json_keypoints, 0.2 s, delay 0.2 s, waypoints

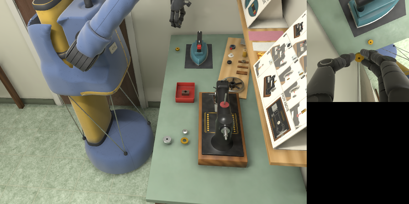R 457 350 937, 0 0 -100, -37 -93 0, 13, tips 0 -18 174, 15 15 176, -15 20 177. Base. Camera 702 -1211 1801, -21 68 -70, 97 21 -9
{"arm": {"points": [456.7, 349.8, 1057.3, 462.9, 365.3, 937.3, 450.5, 334.3, 937.3], "thumb": [0.0, -18.1, 174.2], "index": [15.2, 15.4, 175.8], "middle": [-15.2, 20.1, 176.9]}, "base": [0.0, 0.0, 0.000]}

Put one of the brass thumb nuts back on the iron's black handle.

{"arm": {"points": [486.4, 337.8, 1106.4, 483.1, 347.4, 986.4, 489.9, 328.6, 986.4], "thumb": [0.0, 4.2, 164.0], "index": [15.2, -0.4, 169.1], "middle": [-15.2, -2.8, 166.9]}}
